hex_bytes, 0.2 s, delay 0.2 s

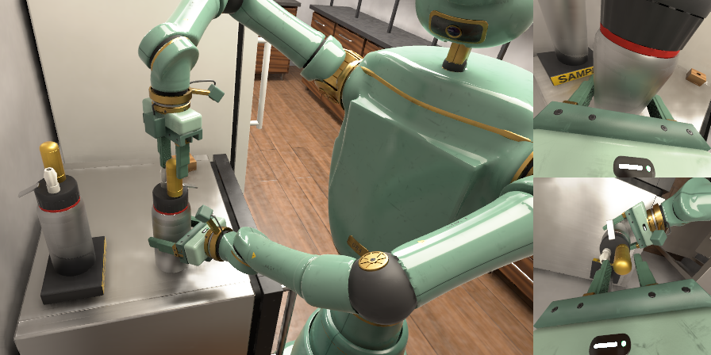R -134 389 596, 0 100 0, 74 0 -67, 41. L -155 571 614, -85 26 45, 47 0 88, 78. Base. Camera 657, 6 55 83, 99 -11 0

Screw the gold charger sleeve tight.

800800800800800800FE280080080080080080061C800800800
